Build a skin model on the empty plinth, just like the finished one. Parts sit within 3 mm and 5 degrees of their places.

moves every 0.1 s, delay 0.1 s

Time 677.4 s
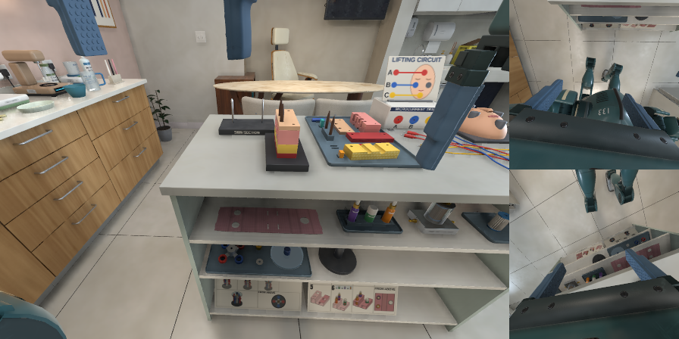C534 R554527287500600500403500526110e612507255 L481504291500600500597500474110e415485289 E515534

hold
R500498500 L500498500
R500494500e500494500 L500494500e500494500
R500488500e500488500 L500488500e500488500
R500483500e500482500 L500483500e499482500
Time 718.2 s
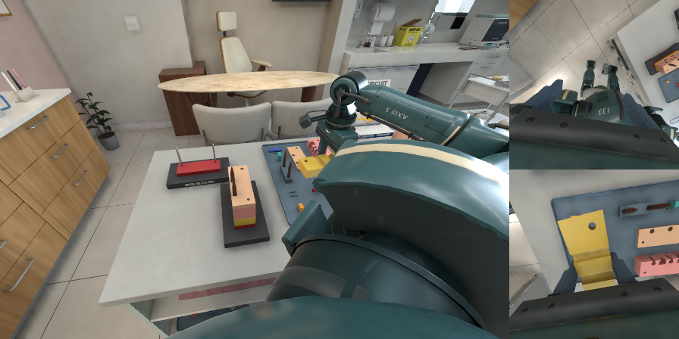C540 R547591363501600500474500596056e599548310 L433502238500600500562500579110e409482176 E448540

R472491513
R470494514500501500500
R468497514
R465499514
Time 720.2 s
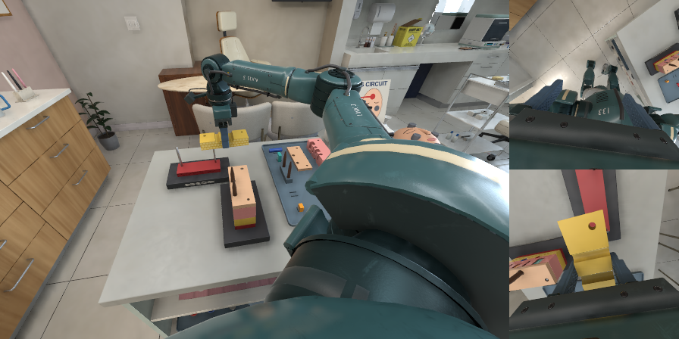C540 R471588391501600499480501598056e536537354 L433501238500600500562500579110e409482177 E448540

R471499502501501500500
R472500502
R475500501
R477500499500501501500
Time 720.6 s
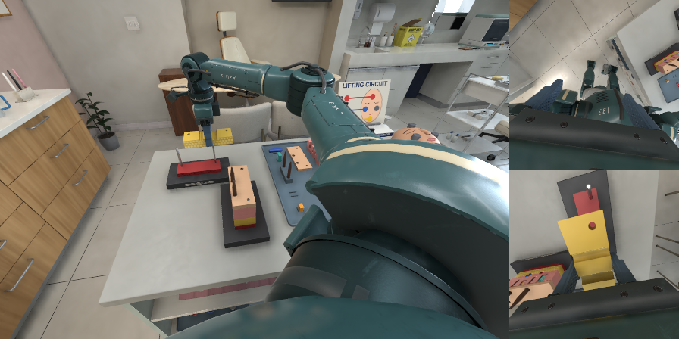C540 R459589392501600500481500598056e524537354 L433501238500600500562500579110e409482177 E448540

R480501498
R482501497
R485501498
R488502498
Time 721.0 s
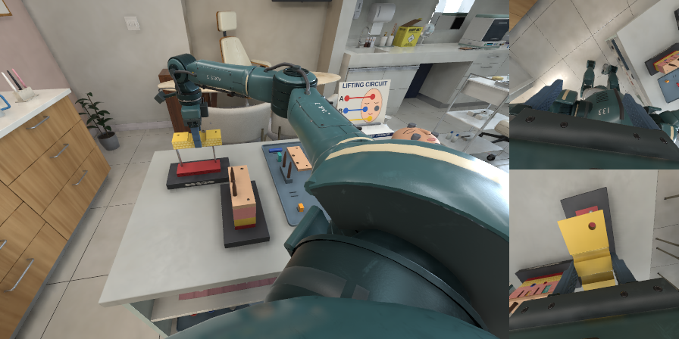C540 R451589391500600500482500598056e516537353 L433501238500600500562500579110e409482177 E448540

R493502499
R496502499
R498501499
R499501499
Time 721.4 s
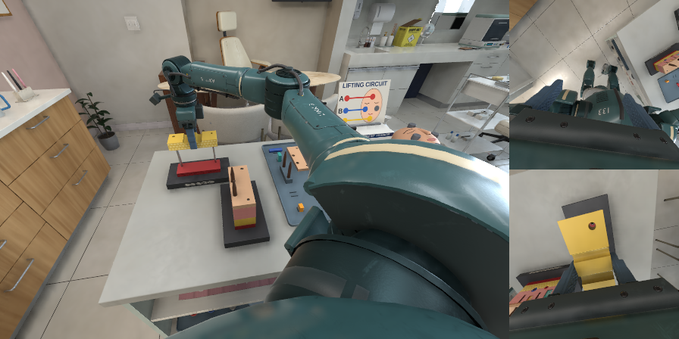C540 R449590390500600500482500598056e514538353 L433501238500600500562500579110e409482177 E448540

hold
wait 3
R500500500
R500502500
R500503500
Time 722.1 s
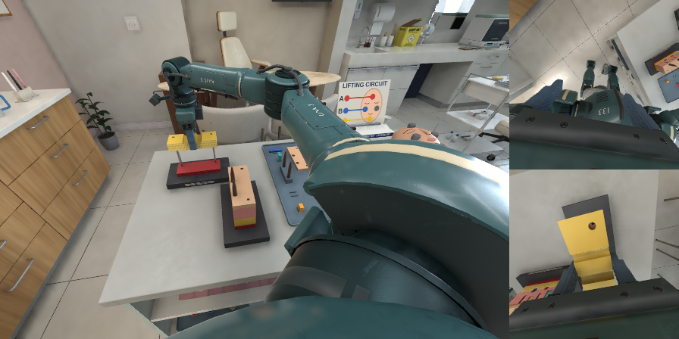C540 R449591390500600500482500598056e514538353 L433501238500600500562500579110e409482177 E448540

R500504500
R500504500
R500504500
R500504500
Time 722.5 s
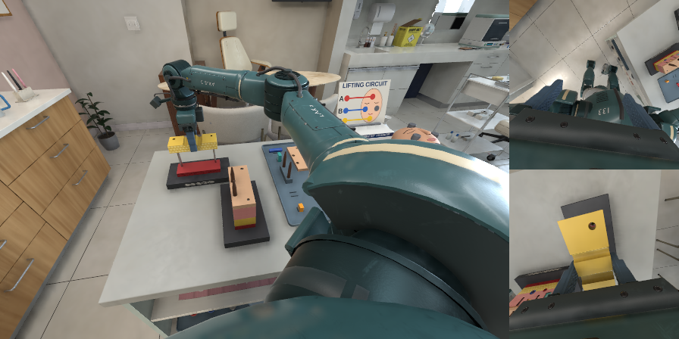C540 R449593390500600500482500598056e514539353 L433501238500600500562500579110e409482177 E448540

R500505500
R500506500
R500507500
R500508499
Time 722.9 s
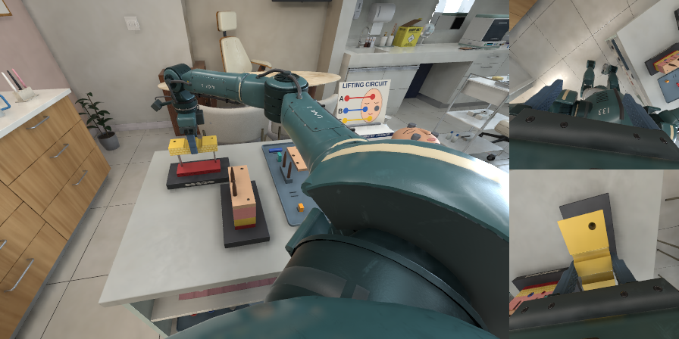C540 R449596390500600500482500598056e514540353 L433501238500600500562500579110e409482177 E448540

R499509499
R500509500
R500509500
R500509500
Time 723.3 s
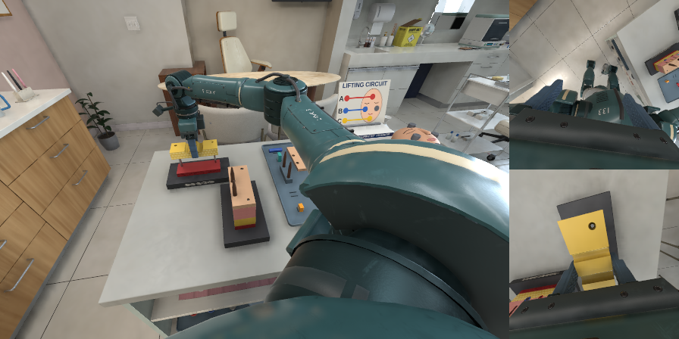C540 R449600390500600500482500598056e514542353 L433501238500600500562500579110e409482177 E448540

R499509500
R499508500
R500508499
R500508499
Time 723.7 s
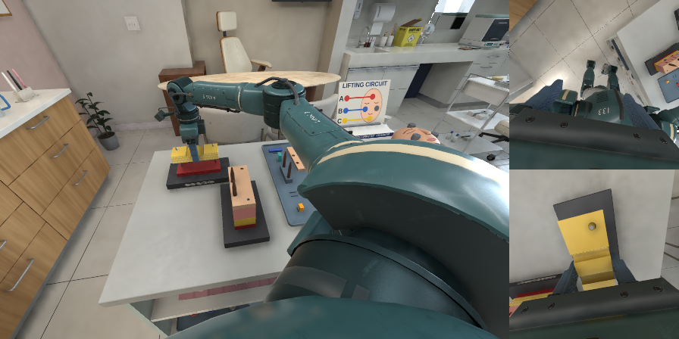C540 R448604390500600500482500598056e513544353 L433501238500600500562500579110e409482177 E448540

R500509500
R500509501
R500509500
R500508500
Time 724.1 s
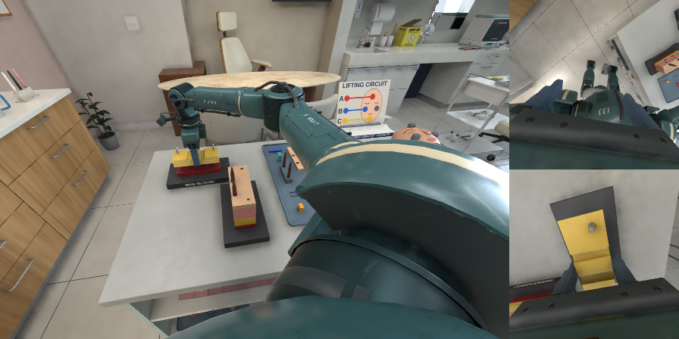C540 R449608390500600500482500598056e513545353 L433501238500600500562500579110e409482177 E448540

R500508500
R500508500
R501506500
R501504500
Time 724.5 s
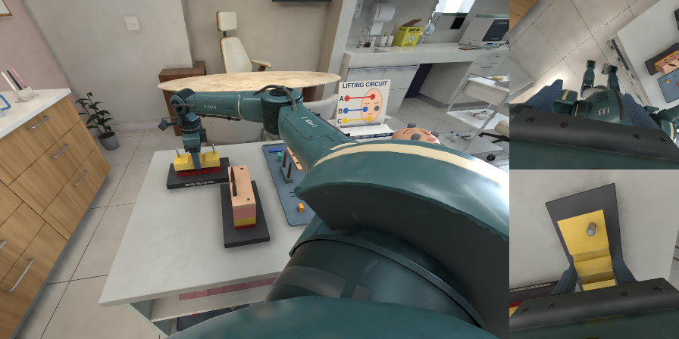C540 R449612390500600500482500598056e513547352 L433501238500600500562500579110e409482177 E448540

R500504500
R500504500
hold
R500501500
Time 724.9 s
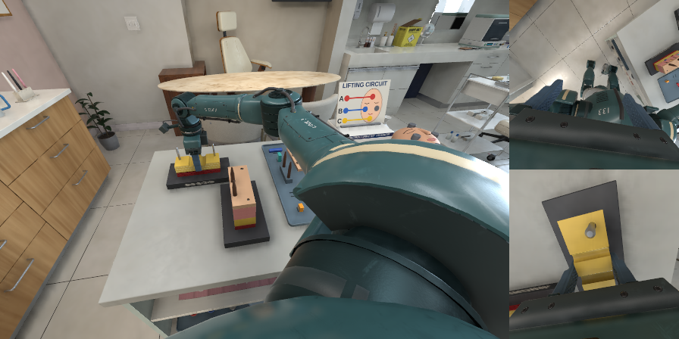C540 R449613391500600500482500598056e513548352 L433501238500600500562500579110e409482177 E448540

hold
hold
R500499499500501500500
hold
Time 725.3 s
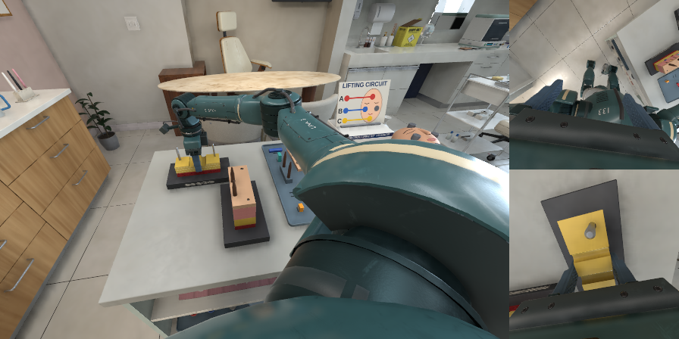C540 R449614391500600500482500598056e513548352 L433501238500600500562500579110e409482177 E448540

R500499500
R500500500500500500515
R500500500500500500512
hold
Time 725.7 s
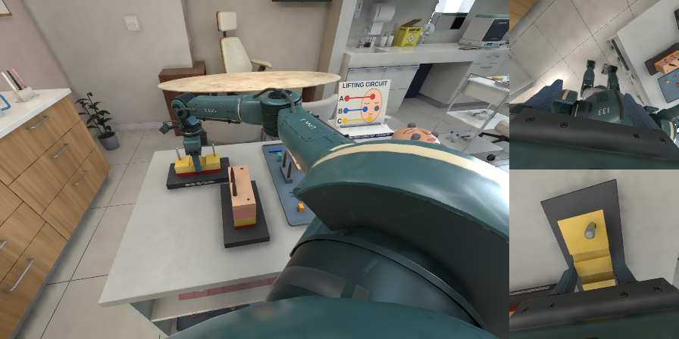C540 R449614390500600500482500598065e513548352 L433501238500600500562500579110e409482177 E448540

hold
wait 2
R500498500
R500496500
R500492500
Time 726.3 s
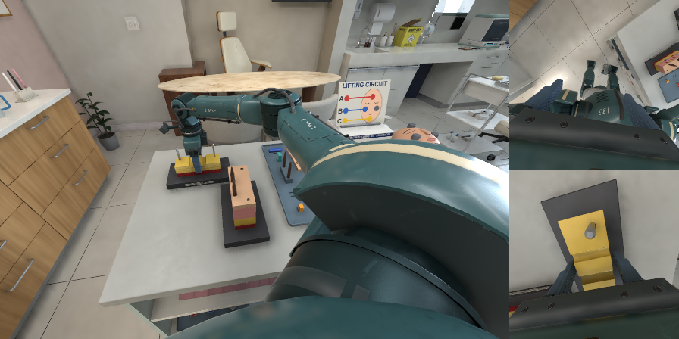C540 R449613390500600500482500598068e513547352 L433501238500600500562500579110e409482177 E448540

R500488500
R500485500
R500483500
R500481500
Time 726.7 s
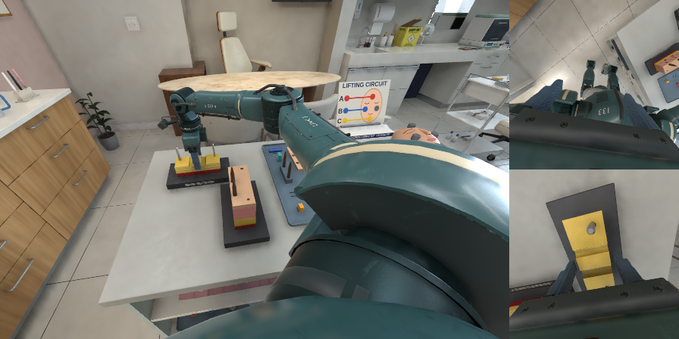C540 R449608390500600500482500598068e513545353 L433501238500600500562500579110e409482177 E448540

R501480500
R500479500
R500480500
R499481500
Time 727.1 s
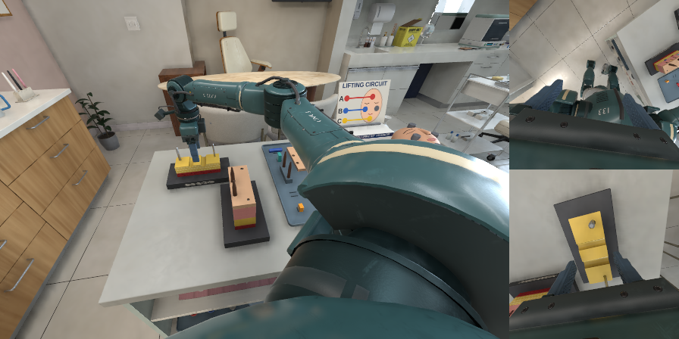C540 R449600390500600500482500598068e514542353 L433501238500600500562500579110e409482177 E448540

R500482500
R501484499
R504486499500501500500
R509490498500503500500
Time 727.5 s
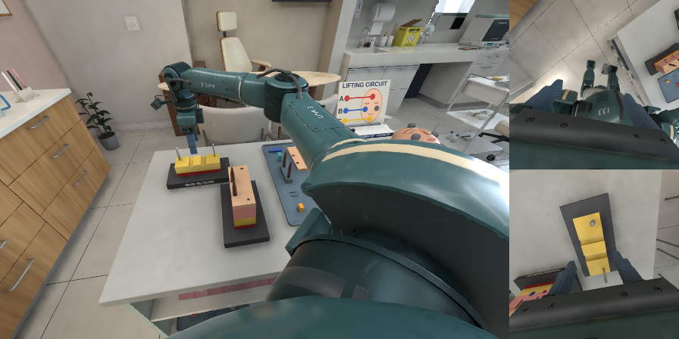C540 R449592390500600500482500598068e515539353 L433501238500600500562500579110e409482177 E448540

R512493498500505500500
R516497497500506500500e518495502
R519500496500507500500 Le500500500
R522501495500508500500e525500502
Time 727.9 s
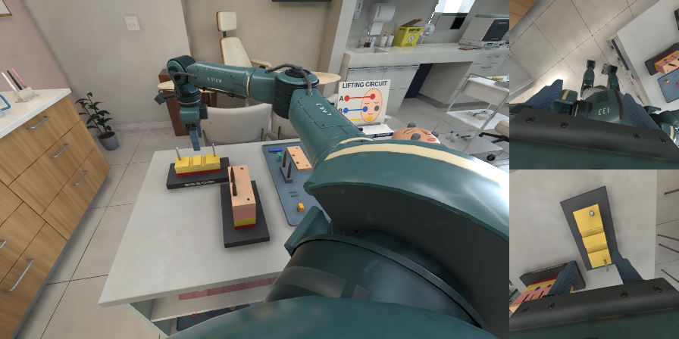C540 R455589389500600500490500599068e522535354 L433500238500600500562500579110e409482177 E448540

R524499495499509500500 Le498497499
R528501494499511499500e529504501
R530500494500512500500 Le499497499
R534502494500512500500e535504497
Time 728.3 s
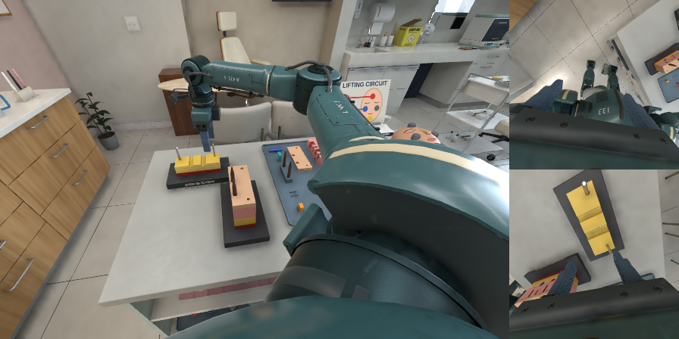C540 R465591387500600500504500600068e535539354 L433502238500600500562500579110e409483176 E448540

R535500494500513500500
R536498494499514500500
R538500493499514500500
R539500493500515500500
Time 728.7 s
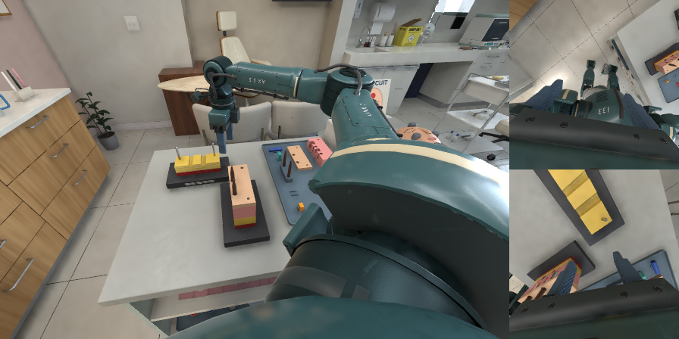C540 R480589384500600500523500597068e550538351 L433500238500600500562500579110e409482177 E448540

R540500492500515499500
R541500491499515499500
R541501492499515500500
R542501492500516500500
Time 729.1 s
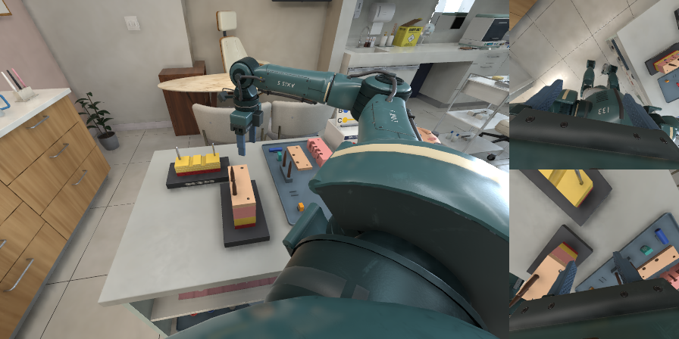C540 R497589381500600500544500590068e566540345 L433501238500600500562500579110e409482177 E448540

R543500492500516500500
R543500492500516500500
R542501492499515499500
R541502493499515499500
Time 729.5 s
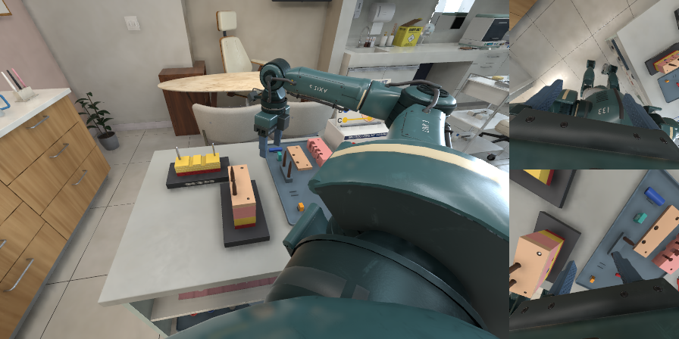C540 R515590377500600500564500577068e580542336 L433501238500600500562500579110e409482177 E448540

R539502493500514500500
R537504494500514500500
R536507493500513500500
R534510494500513500500
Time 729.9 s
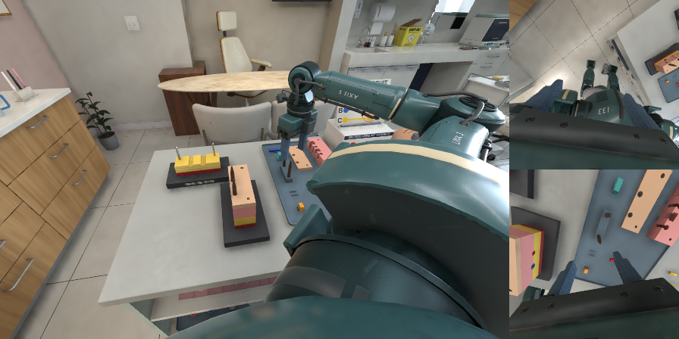C540 R531591374500600500578500562068e590543325 L433501238500600500562500579110e409482177 E448540

R532512494500512500500e516505478
R529512495499511500500 Le499498499
R527513495499510499500e511505481
R524513495500509499500
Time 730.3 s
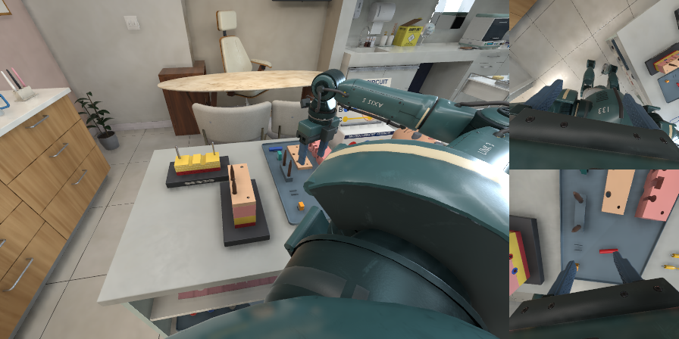C540 R544596372500600499588501548068e596545316 L433501238500600500562500579110e409482176 E448540

R520515495500508500500
R517515496500506500500
R513515497500505500500
R509514498500504500500
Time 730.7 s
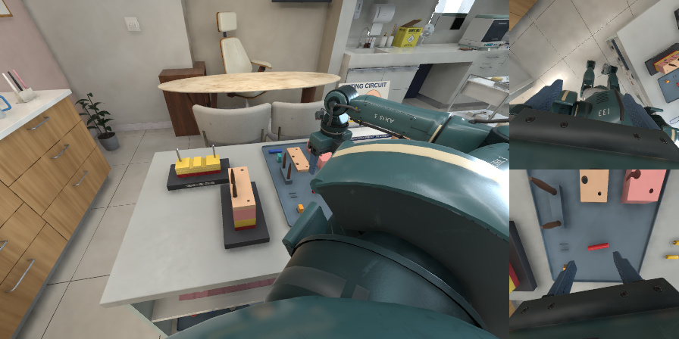C540 R552604370500600499592500539068e599547311 L433503238500600500562500579110e409483176 E448540

R505513499
R502512500
R500511500
R500510501
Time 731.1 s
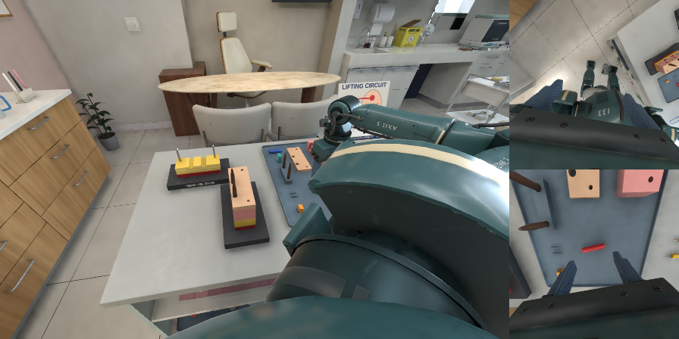C540 R554609370500600499593500536068e599547310 L433502238500600500562500579110e409483176 E448540

R500509501
R500506500
R499503500
Re500504500
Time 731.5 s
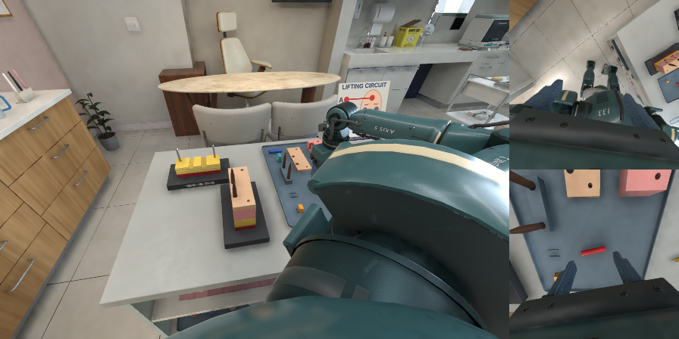C540 R554612370500600499593501536068e599547310 L433502238500600500562500579110e409483176 E448540

R500501500
hold
hold
R500501500
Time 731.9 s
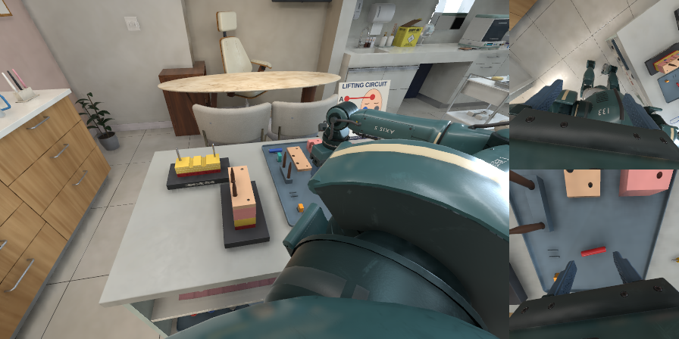C540 R554612370500600499593501536068e599547310 L433502238500600500562500579110e409482176 E448540

R500502500500500500503
R500505500
R500508500
R500510500500500500495
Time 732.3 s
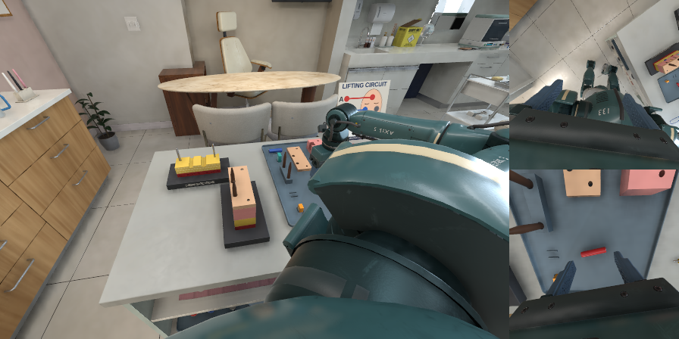C540 R554614370500600499593501536071e599547311 L433502238500600500562500579110e409482176 E448540

R500511500
R500512499
R500512500
R500512500
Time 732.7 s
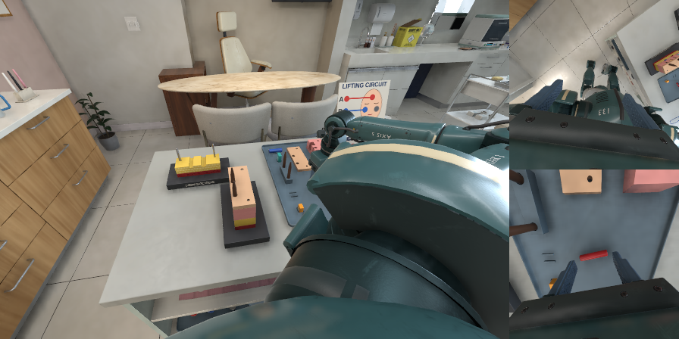C540 R554619369500600499593500536066e598547311 L433502238500600500562500579110e409482176 E448540

R500511500
R500510499
R500509499
R500507499e500504500
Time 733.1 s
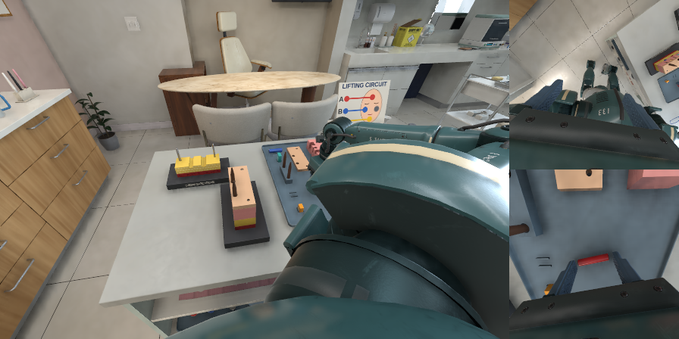C540 R554623369500600499593501536066e598547312 L433502238500600500562500579110e409482176 E448540

R500504500
R500502500500501500500
hold
R500500500500500500476
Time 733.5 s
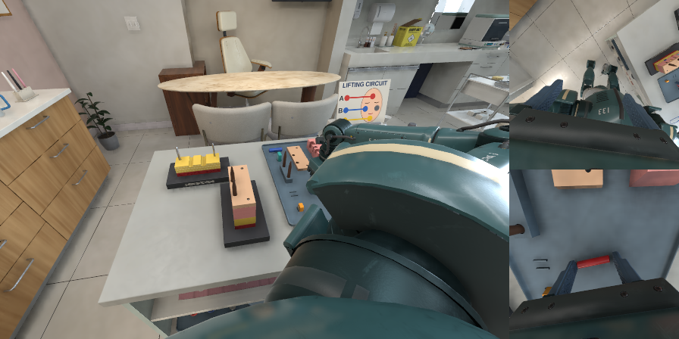C540 R554624369500600499594501535066e598547312 L433501238500600500562500579110e409482177 E448540

hold
hold
hold
hold
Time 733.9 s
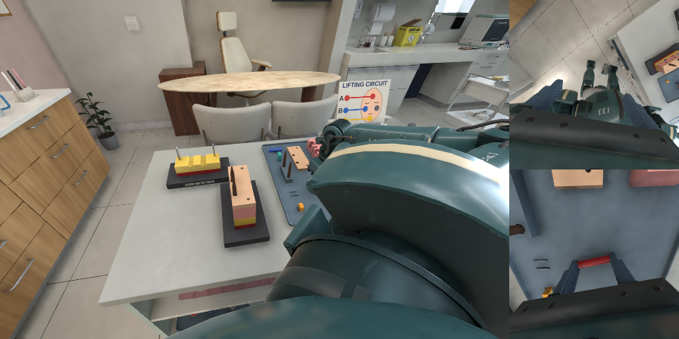C540 R554624369500600499593501536055e598547312 L433501238500600500562500579110e409482177 E448540

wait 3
R500498500
R500496500
R500493500
R500490500
R500488500
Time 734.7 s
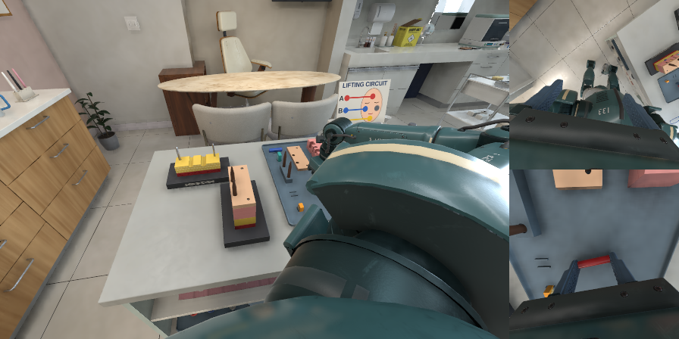C540 R554622369500600499593501536055e598547312 L433501238500600500562500579110e409482177 E448540

R501486500
R500483500
R499481500
R499480500e501502497
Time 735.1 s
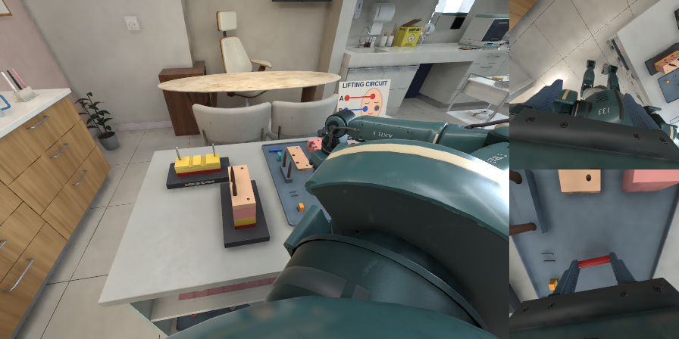C540 R554615369500600500593501536055e599546311 L433501238500600500562500579110e409482177 E448540

R500479500
R500478500
R500478499
R497478500
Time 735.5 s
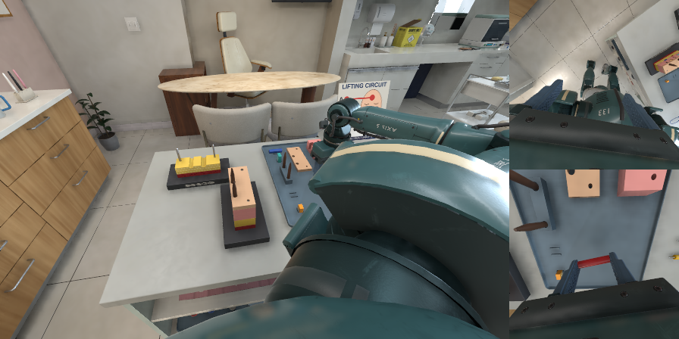C540 R554607369500600500593501536055e599547309 L433502238500600500562500579110e409483176 E448540

R495479501500499500500
R491480503500497500500e497501507
R488481504500495500500
R484482505500494499500
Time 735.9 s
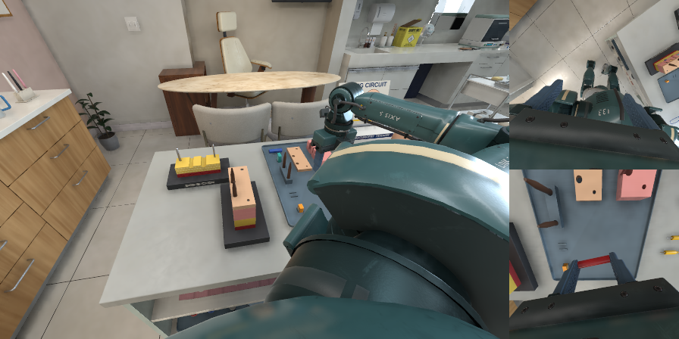C540 R551597370500600500592501538055e598546312 L433501238500600500562500579110e409482177 E448540

R480484505500493500500
R475487506500492500500
R473489507500490500500
R469492508500489500500
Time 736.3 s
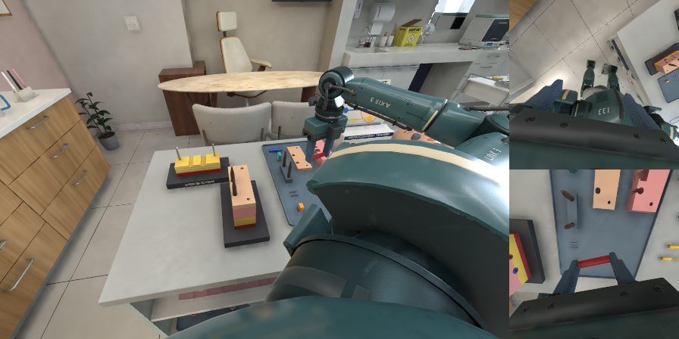C540 R542591372500600500588500548055e594544320 L433501238500600500562500579110e409482177 E448540

R467495509500489500500
R465498509500488500500
R464499508500487500500
R462500509500486500500
